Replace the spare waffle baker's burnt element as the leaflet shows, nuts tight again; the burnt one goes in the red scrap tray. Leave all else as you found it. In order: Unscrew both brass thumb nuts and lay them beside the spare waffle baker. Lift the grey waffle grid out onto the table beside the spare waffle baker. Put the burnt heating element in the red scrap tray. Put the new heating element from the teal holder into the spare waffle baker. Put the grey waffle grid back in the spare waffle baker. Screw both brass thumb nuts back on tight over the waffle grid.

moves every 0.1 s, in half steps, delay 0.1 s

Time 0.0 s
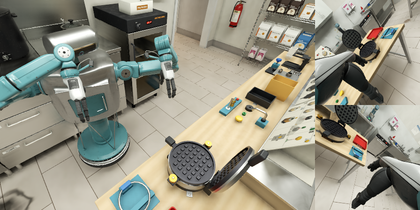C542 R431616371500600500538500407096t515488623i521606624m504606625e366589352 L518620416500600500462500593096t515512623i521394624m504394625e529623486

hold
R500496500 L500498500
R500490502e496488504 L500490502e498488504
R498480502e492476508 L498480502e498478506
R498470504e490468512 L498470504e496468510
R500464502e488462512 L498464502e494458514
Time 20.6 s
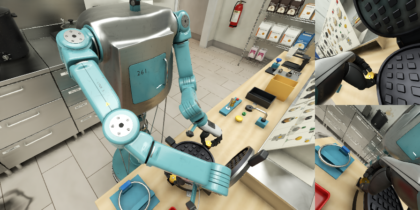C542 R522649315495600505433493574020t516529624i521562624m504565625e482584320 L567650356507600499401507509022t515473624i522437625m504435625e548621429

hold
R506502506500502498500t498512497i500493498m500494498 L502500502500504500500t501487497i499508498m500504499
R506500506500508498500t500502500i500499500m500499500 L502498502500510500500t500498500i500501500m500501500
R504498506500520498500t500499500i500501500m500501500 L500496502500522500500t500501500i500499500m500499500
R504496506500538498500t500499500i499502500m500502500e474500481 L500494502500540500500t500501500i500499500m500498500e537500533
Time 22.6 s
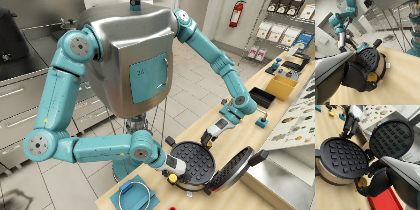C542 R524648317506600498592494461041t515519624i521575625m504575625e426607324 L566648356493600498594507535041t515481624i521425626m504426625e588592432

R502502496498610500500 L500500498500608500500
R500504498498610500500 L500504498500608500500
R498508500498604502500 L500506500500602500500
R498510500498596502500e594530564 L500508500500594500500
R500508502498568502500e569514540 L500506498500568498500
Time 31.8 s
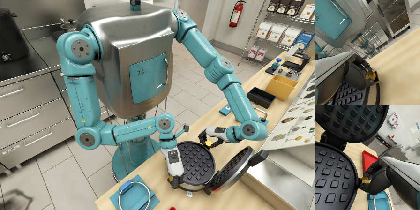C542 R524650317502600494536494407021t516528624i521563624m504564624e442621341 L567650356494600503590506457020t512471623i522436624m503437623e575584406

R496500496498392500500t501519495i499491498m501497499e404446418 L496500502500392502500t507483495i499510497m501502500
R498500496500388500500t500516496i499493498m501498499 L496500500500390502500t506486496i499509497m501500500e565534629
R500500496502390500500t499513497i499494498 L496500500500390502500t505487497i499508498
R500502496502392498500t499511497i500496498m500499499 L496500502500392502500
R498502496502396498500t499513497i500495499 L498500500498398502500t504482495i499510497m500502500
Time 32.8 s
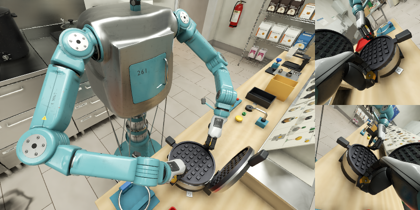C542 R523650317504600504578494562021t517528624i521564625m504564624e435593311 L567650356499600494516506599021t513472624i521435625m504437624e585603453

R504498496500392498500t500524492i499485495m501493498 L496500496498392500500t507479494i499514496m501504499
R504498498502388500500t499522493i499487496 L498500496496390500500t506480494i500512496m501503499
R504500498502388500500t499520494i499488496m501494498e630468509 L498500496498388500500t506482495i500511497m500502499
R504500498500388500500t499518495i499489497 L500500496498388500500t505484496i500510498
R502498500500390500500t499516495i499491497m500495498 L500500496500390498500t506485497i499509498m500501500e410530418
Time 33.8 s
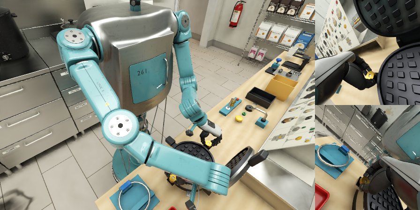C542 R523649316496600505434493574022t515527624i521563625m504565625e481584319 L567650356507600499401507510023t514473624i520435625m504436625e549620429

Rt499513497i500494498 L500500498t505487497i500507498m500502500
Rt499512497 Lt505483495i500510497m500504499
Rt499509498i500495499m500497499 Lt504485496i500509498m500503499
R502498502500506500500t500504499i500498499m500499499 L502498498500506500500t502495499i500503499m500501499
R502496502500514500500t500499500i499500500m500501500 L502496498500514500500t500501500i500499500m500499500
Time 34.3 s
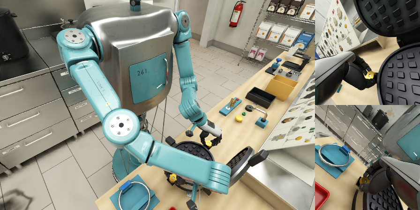C542 R523649316495600505434493575023t515527625i522564625m504565625e482584319 L567650356507600499401507511023t515473624i521435625m504436625e549620430

R502494502500532500500i499501500m500501500 L502494498498530500500t500502500i500499500m500498500
R502490502500550500500t500499500i499502500m500502500e461502477 L500492498498550500500t500502500i500498500m500497500
R500492502500576500500t500498500i500502500m500503500e433508466 L500492500500576500500t500502500i500497500m500497500
R500494502500596498500t500495500i500505500m500505500 L500494502500596500500t500504500i500495500m500494500
R498496500502606498500t500493500i500508500m500507500 L500498502500606500500t500506500i500493500m500492501e590468578
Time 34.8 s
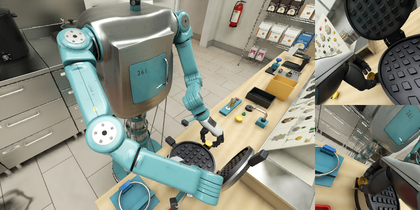C542 R523648316499600506483494598030t516524625i521568625m504569625e468586312 L567648356506600495422508562032t515478625i521431625m504432625e562619443

R498498500502608500500t500495500 L498500500500608500500
R498502500502610500500 L498500500500608502500t500502500
R500502498500610498500 L500500502500608502500
R498502498500606498500e392502499 L502500504500604502500
R500502500500602498500 L502498502500600504500
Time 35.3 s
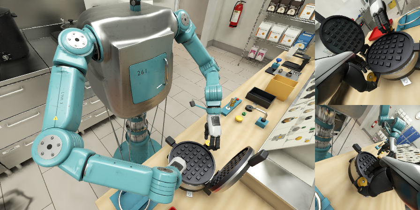C542 R523648316504600504574494567041t515519625i521574625m504574625e437591309 L566648356501600493508507599041t515482625i521425625m504426626e584604453

R500502502500598498500e426514518 L504498500500596504500
R500502504500594498500e443548541 L506498500500594502500
R500500502500594498500e461570559 L504498500500596502500
R500500500500600498500 L502498498500598502500
R502502496498604498500 L500500498500602502500
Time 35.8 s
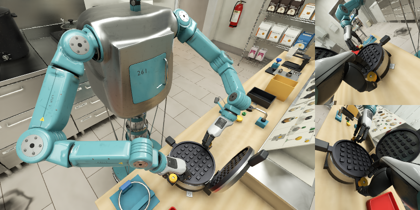C542 R523648317506600500599494485041t515519625i521574625m504574625e424602319 L567648356495600496582507557041t515482625i521425625m504426626e590594439

R502500496498608500500 L500500498500606502500
R500502496498610500500 L500500498502608500500
R500504498498610500500 L500502500502608498500
R500508498498608502500 L500504500502604498500
R500510500498600502500 L500508500502596500500
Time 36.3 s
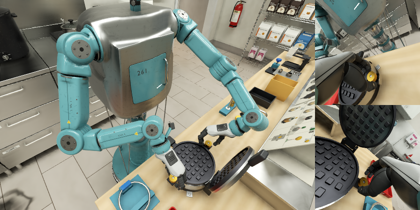C542 R523648316504600495542494409041t515519625i521574625m504574625e440620340 L567649356493600502593507464041t515482625i521425625m504426626e577586409

R500510502498578504500e577514542 L500510500502578498500
R500506502498542504500e542500513 L500504500502542498500
L500500500
hold
hold
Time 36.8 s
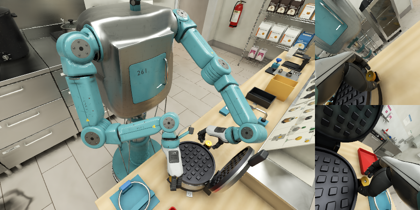C542 R523650316501600494507494400041t515519625i521574625m504574625e450622345 L566650356494600505575508434041t515482625i521425625m504426626e566582398

hold
Rt500503500i500499500m500499500 Lt500497500i500502500m500502500
Rt500507500i500493500m500493500 Lt500493500i500507500m500506500
Ri500490500m500490500 Li500510500
Rt500506500i500495500m500496500 Lt500494500i500505500m500506500
Rt499500500i500496500m500496500 Lt500499500i500502500m500503500
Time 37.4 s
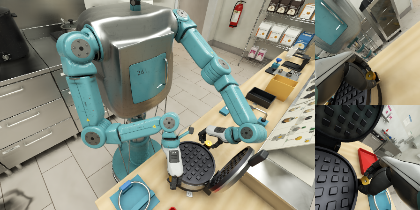C542 R524650316500600494508494400028t515524625i521566625m504566625e450622345 L567650356494600505575508434029t515476625i521434625m504432626e566582398

Rt500510498i500496499m500499500 Lt501490498i500505499m500503499
Rt502525492i500487495m500494497 Lt503475492i500514495m501507497
Rt504535486i500481492m500491496
R498500498498498500500 Lt503475492i499514495
R498498496498480500500t503535485i499480492m501492497 L498500502500482500500t503473491i499515495m500505498
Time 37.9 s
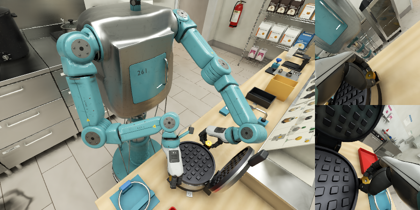C542 R524650317500600494508494401021t516528624i522563624m504564624e450622346 L567650356494600505575507434022t514473624i521435625m504436624e566582398

R498498496500456500500t503533486 L498498502500456500500t504471489i499517494m500506498e553514545
R498498496500426500500t502531487i498482493 L498500502500426500500t504470488i499518493m500506497
R498498496500404498500t502527490i498485495m500493498 L496500500500404500500t505469488i499520493m500509497
R496498496500392498500t501523492i498488496m500495498e404444418 L496498500500392502500t505471490i499519494m500508498e573538622
R498498496500388498500t500520493i499489496m500496498 L496498500500390502500t504474491i499517495m500507498
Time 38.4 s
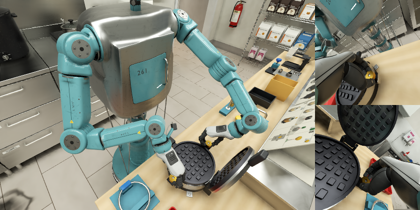C542 R523650317504600495570494429021t517528624i521564624m504565624e432615332 L567650356494600500600506497021t514472624i521436625m504437624e583589419

R498500496500390500500t499518495i499490497m500496499 L496500500500390502500t504476492i499514495m500505498
R498500498500392500500t499516495i500491497m500497499 L498500500498392502500t503481494i499511496m500503499
R498498496502400498500 L498500500498398502500t503486497i500508498m500501500
R498498494502408498500t500518495 L496500500498406502500t502488497i500507498
R498500494502410498500t500521493i499488496m501495498 L496500498498412502500e484540566
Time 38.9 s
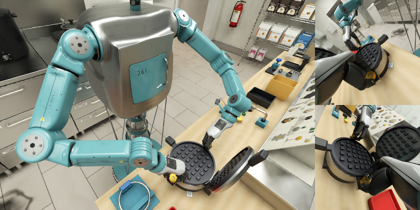C542 R523650317506600500599494515022t516528624i521564624m504565624e425596314 L567650356497600496561506579023t515474624i522435625m504436625e591594446

R500500494502408500500t501526490i499484494m501493497 L496502498498410502500t502488497e463558553
R502498494500404500500 L496502498498406500500t503486497i499508498
R502498496500398498500t501529489i499480493m500490497 L496502496498400500500t504483496i499509498m501503499
R504500496502392498500t500530489m500489497 L498500496498392500500t505482495i499510497
R504500498502388500500t500529489 L500500496498388500500
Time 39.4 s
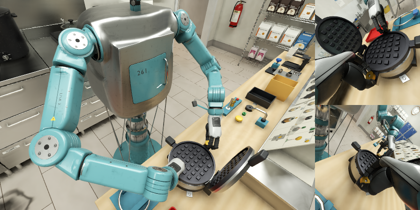C542 R522650316503600506549494587020t517529624i521563624m504564624e445593310 L567650356501600493477507597023t513474624i521436625m504436625e577610453

R504500500500388500500t500526491i499484495m501491497e630468509 L500500496498388498500t505483496
R504500500500388500500t499522493i499487496m501494498 L500500496500390498500
R504500500500388500500t498518495i500490497m500496498 L500500496500390498500i499509498e412528416
R504500500500396502500t498514496i500492498m500497499 L502500496500396498500
R504500500500410502500t497512497i500494498 L502500496500410498500
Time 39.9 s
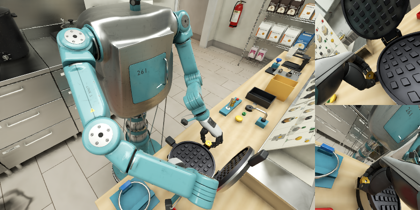C542 R523650316497600506454493589021t516528624i522563625m504565625e476585316 L567650356506600497406507534023t514474625i521436625m504436625e554621436

R504500502500442500500t498511497 L500500498502444498500t505485496i500507498m500502499
R502500502500476500500 L500500498502478498500t505486497
Rt499514496i499492498m500495498 Lt505488497i500506498m500502499
Rt499517495i499491497
Rt499514496i499492497 Lt504491498i500505499m500501500
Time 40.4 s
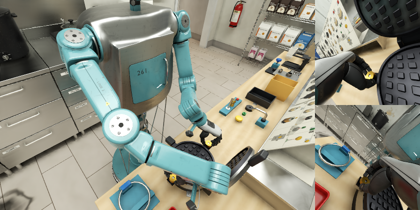C542 R523649316496600505433493574022t516527624i521563625m504565625e482584319 L567650356508600499401508509023t515474624i521435625m504436625e548621429

R502498502500506500500t500505499i500497499m500498500 L502498498500506500500t501496500i500502500
R502496502500514500500t500499500i500501500m500501500 L500496498500514500500t499500500i500499500m500499500
R502494502500530500500t500499500i500501500m500501500 L500494498500532500500t500501500m500499500e531500523
R502492502500550500500t500498500i500502500m500502500e459502475 L500494500502552500500t500501500i500498500m500498500
R500492502500576500500t500498500i500502500m500503500e431510466 L500492500502576500500t500502500i500498500m500498500
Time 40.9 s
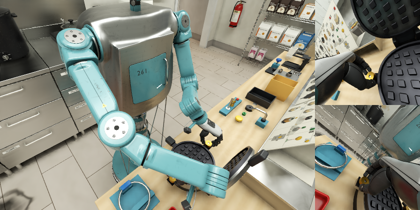C542 R523649316497600506451494587026t515525624i522566625m504567625e477584316 L567649356507600497405508532027t514476625i521434626m504434625e554621434

R500494502500596500500t500495500i500505500m500505500e403520464 L498494502500596502500t500505500i500494500m500495500
R498496500502606500500t500494500i500508500m500507500 L498496502500606502500t500507500i500492500m500492500
R498498500502610498500 L498500502500608500500t501504500i500494500
R500500500500610498500e374518485 L500500502500608500500
R500500500500608498500 L500502502500608502500
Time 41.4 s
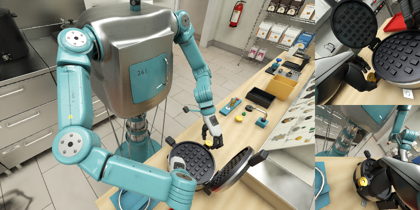C542 R523647316502600505542494590040t515519624i522574625m504574625e448590309 L566648356503600493470507595041t515481625i521426626m504426625e575612452

R500500500502606498500 L502502502500604502500
R498502500500602498500 L504500502500600502500
R498502502500598498500e426514516 L506498500500596502500
R500502504500594498500e443546539 L506498500500594502500
R502500502500594498500e461570559 L504498500502594502500
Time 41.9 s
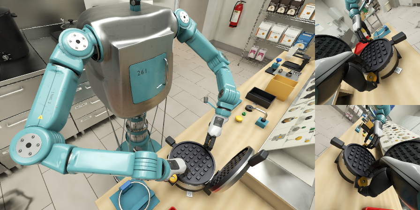C542 R523648317505600501598494521040t515519624i522574625m504574625e426594313 L566648356497600494557506582041t515481625i521425626m504426625e590596448

R502500500500596498500 L502498498500596502500
R502500498498600498500 L500500498500600502500
R502500496498606500500 L500500500502604502500
R502500496498610500500 L500500500502606500500
R500504498498610500500 L500502500502608500500
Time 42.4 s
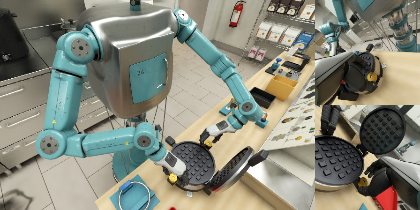C542 R524647316505600496575494434040t515519624i522574625m504574625e430613330 L566648356493600499600507504041t515481625i521425626m504426625e585590422

R500508500498608500500 L500506500502606498500
R500510500498600502500 L500508500502598498500
R500510502498582504500 L500510500502580498500
R500506502498546504500 L500506500502544498500
hold
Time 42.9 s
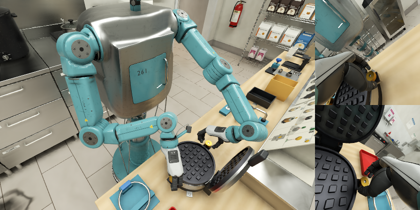C542 R523649316501600494508494401041t515519624i522574625m504574625e450622347 L566650356493600504575508435041t515481625i521425626m504426625e567582398

R500502502
hold
hold
Rt500502500m500499500 Lt500496500i500502500m500501500
Rt500506500i499495500m500493500 Lt500492500i500506500m500507500
Ri499490500m500490500 Lm500510500
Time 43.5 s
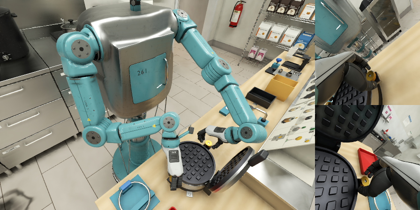C542 R523650316500600493508493401039t515520624i522574625m504574625e450622347 L566650356494600505575507434039t515480625i521426626m504426625e567582398

Rt500505500m500495500 Lt500493500i500506500m500505500
Rt500499500i500496500m500496500 L500500500500502500500t500497499m500502500
Rt500502500i500501500m500499500 Lt501485496i500508498m500502499
Rt501518495i500492497m500494498 Lt502473491i499515495m500507497
Rt503533488i499481493m500490496 Lt503468488i499518493m500509496
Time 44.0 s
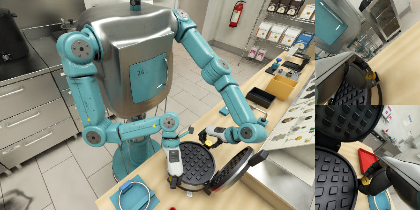C542 R523650316500600493508493401027t515523624i521566625m504565625e451622347 L567650356495600505575507434025t515474625i521435625m504434625e567582398

Rt506546477i499473487m501486493
Rt505542480i499474489m501487494 Lt503469488i499518493m501508497
Rm501485494 Lt503470489i499518494
R498498498500482498500t503537483i496478491m500486494 L496498500500482500500t502472490i500516495m501507498
R498498498500458498500t502532487i494484494m500489496e453492467 L498498500500456500500t502474491i500514495m500506498e545510539
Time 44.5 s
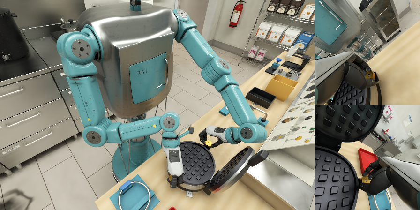C542 R524650317500600494509494401019t516529623i526560624m504564625e449622347 L567650356495600505576507435022t515472624i520436625m504436624e568582399

R496500496498430500500t502525491i495488496m500491497 L498500500500428500500t502477492i500512496m500505498
R496500496498406500500t501517495i498491497m501494498 L496500500500406500500t502483495i499509497m500504499
R496500496500392500500t499512497i499494498m501496499 L496500500498392502500t502487496i499506498m500503499e577540622
R496500496500388500500t498509498i499496499m501497499 L498500500498388502500t502486496i499507498
R496502498500390500500t497507498i500498499m501498499 L498498498500390502500t502484496
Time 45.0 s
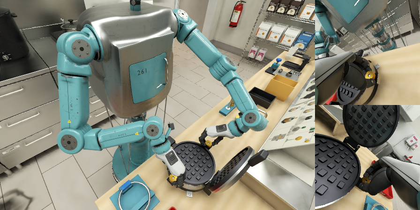C542 R524650317505600495576493435021t518527624i521563624m504564625e428612329 L567650356494600500600506507023t515473624i521435625m504435624e586590426

R496502498502392500500m501497499 L498498498500392502500t503479494i499511497m500505499
R496502496502398500500t498513497i499494498m501495498 L498500498498396502500t503474492i499514496m500507498
R496500494502404500500t499521494i499489497m500492497 L498500496498402502500e506518582
R496500494502406500500t501529489i499483494m500489495 L496500496498408502500t502476492e480542564
R498502494502406498500t500528490 L498500496498406500500t502478493i499513496e461560549
